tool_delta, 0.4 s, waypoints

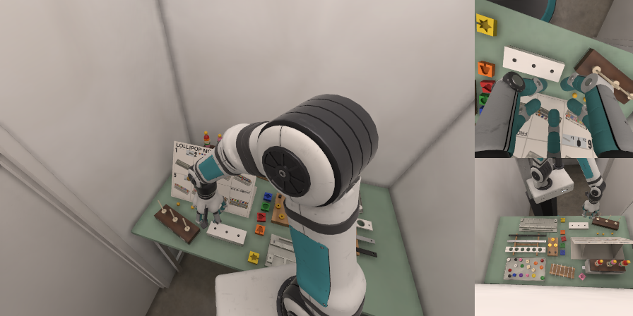R -103 694 369, -1 100 0, -59 -1 81, 42, tips 0 -29 146, 28 -9 147, 17 24 146, -17 23 146, -27 -9 146. Base. Camera 878, 0 72 70, 100 0 0

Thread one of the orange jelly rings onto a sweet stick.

R369425502500499500501t500500500i500500500m501500500r499500500l500500500 B500500500
